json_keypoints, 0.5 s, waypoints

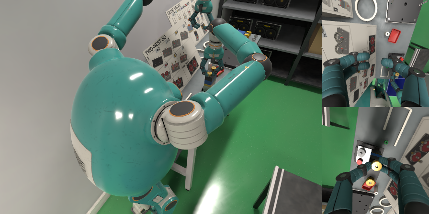R 475 68 984, -1 1 -100, -68 74 2, 15, tips 0 -16 144, 12 15 145, -12 18 146. L 587 263 1110, -2 0 -100, 37 -93 0, 22, tips 0 20 129, 12 -19 130, -12 -19 130. Base. Camera -222 -502 1619, 40 59 -70, 80 -60 -4
{"right": {"points": [476.5, 66.5, 1104.3, 487.1, 55.1, 984.0, 463.3, 81.0, 984.6], "thumb": [0.0, -15.9, 144.0], "index": [11.5, 15.3, 144.9], "middle": [-11.5, 17.5, 146.3]}, "left": {"points": [588.6, 263.2, 1229.9, 594.4, 243.5, 1109.8, 578.9, 282.4, 1110.0], "thumb": [0.0, 20.3, 129.2], "index": [11.5, -18.7, 130.3], "middle": [-11.5, -18.7, 130.3]}, "base": [0.0, 0.0, 0.000]}

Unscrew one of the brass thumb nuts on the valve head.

{"right": {"points": [478.7, 69.5, 1104.3, 487.7, 74.2, 984.3, 468.3, 67.8, 984.3], "thumb": [0.0, -1.4, 138.1], "index": [11.5, 5.1, 141.7], "middle": [-11.5, 1.3, 140.2]}, "left": {"points": [589.1, 263.4, 1230.8, 595.1, 243.5, 1110.7, 579.4, 282.9, 1110.9], "thumb": [0.0, 20.0, 129.0], "index": [11.5, -18.3, 130.2], "middle": [-11.5, -18.3, 130.2]}, "base": [-0.1, 0.0, 0.000]}
